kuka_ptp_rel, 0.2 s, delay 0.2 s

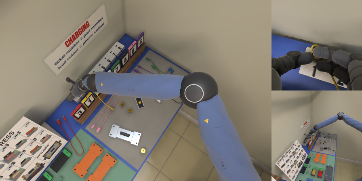R joints -26 111 -12 73 -23 14 -136, 717 -1043 878, 52 -22 -82, -55 -82 -14, 2, tips 0 -18 160, 15 2 157, -15 10 159. Torso joints 596. Base. Camera 427 -610 1880, -8 -35 -94, -98 19 1

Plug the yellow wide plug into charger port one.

PTP_REL {A1 1.07, A2 0.23, A3 -0.69, A4 0.19, A5 -0.63, A6 0.72, A7 0.10}
GRIP(31.2)
SET_thumb({thumb_x 0.0, thumb_y -5.2, thumb_z -0.9})
SET_index({index_x 0.0, index_y 8.0, index_z -0.8})
SET_middle({middle_x 0.0, middle_y 3.7, middle_z 0.1})
